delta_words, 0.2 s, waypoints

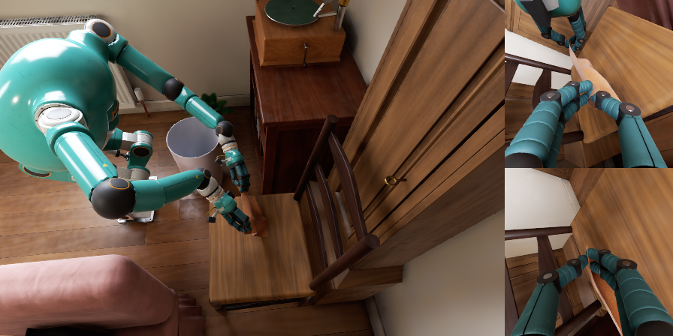R -19 916 357, 62 64 -45, -58 76 28, 0, tips 0 -8 147, 12 4 147, -12 7 149. L -33 924 516, 31 45 -84, -53 81 24, 0, tips 0 7 146, 12 -3 146, -12 -4 148. Camera 1502, 0 84 55, 100 0 0

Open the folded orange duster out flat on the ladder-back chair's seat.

R left 25 down 22 near 4 tipaway 0t500528484i500480489m500476487 L left 25 down 20 near 2 tipaway 0 open 1t500475485i500518490m500523487
